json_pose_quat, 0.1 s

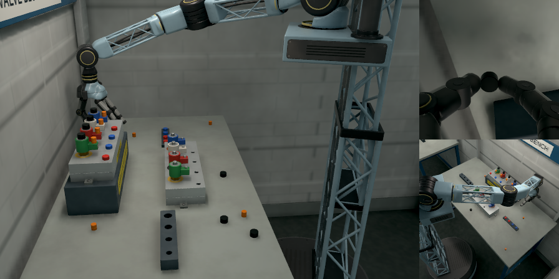R 924 59 102, -1 0 -100, -100 -7 1, 20, tips 0 -22 176, 30 111 168, 0 21 178, -30 111 167. Base. Camera 123 1445 684, 20 -90 -39, -97 -23 1
{"arm": {"position": [0.924, 0.059, 0.102], "rotation": [0.003, 0.732, -0.681, -0.003], "gripper": 0.020, "thumb": [0.000, -0.022, 0.176], "index": [0.030, 0.111, 0.168], "middle": [0.000, 0.021, 0.178], "ring": [-0.030, 0.111, 0.167]}, "base": [0.000, 0.000, 0.000]}

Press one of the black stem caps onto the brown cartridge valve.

{"arm": {"position": [0.906, 0.062, 0.158], "rotation": [0.006, 0.719, -0.695, -0.007], "gripper": 0.005, "thumb": [0.000, -0.019, 0.175], "index": [0.030, 0.117, 0.163], "middle": [0.000, 0.017, 0.177]}}
